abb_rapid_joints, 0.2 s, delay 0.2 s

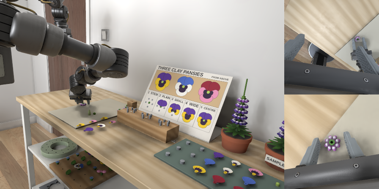R joints 73 20 -107 102 -21 -42 -77, 568 9 29, 56 47 -68, 64 -77 0, 51. L joints 125 18 -120 82 -78 35 168, 583 214 316, 0 0 -100, 34 -94 0, 110. Torso joints 710. Base. Camera -183 -893 399, 81 53 -26, 56 -82 6
T_ROB_R: MoveAbsJ [73.5,20.4,-107.0,101.5,-21.4,-42.2,-76.8], vmax, fine, tool0;
T_ROB_R: g_MoveTo 50.6;
T_ROB_L: MoveAbsJ [124.8,18.5,-120.3,82.1,-77.5,34.8,168.1], vmax, fine, tool0;
T_ROB_L: g_MoveTo 110.0;
Set_torso [710.1];
Set_base [0.0,0.0,0.0];

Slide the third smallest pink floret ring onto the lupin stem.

T_ROB_R: MoveAbsJ [73.1,20.4,-107.2,101.2,-20.7,-42.2,-77.3], vmax, fine, tool0;
T_ROB_R: g_MoveTo 28.6;
